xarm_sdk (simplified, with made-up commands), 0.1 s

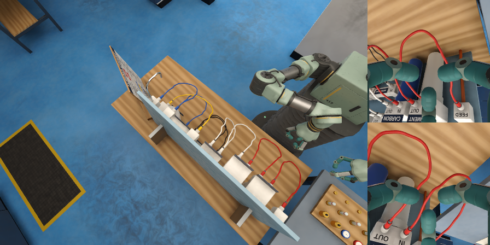R 402 -56 376, 21 6 -98, -2 100 6, 24, tips 0 -20 132, 17 10 133, -17 10 133. L 405 156 376, 25 -30 -92, 4 95 -30, 24, tips 0 20 133, 18 -10 133, -18 -10 133. Base. Camera 905 -279 1301, -20 -26 -94, -69 73 -5
right.set_servo_cartesian([401.8, -56.5, 375.6, 176.4, 11.9, -179.7])
right.set_gripper_position(143)
right.move_thumb(0.0, -20.2, 132.4)
right.move_index(17.2, 10.1, 132.6)
right.move_middle(-17.3, 9.8, 132.8)
left.set_servo_cartesian([404.7, 155.7, 375.8, -161.8, 14.7, -177.4])
left.set_gripper_position(146)
left.move_thumb(0.0, 19.9, 132.5)
left.move_index(17.7, -10.2, 132.7)
left.move_middle(-17.5, -10.0, 132.9)
base.move(0.0, 0.0, 0.0)

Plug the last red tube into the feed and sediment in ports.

finish()
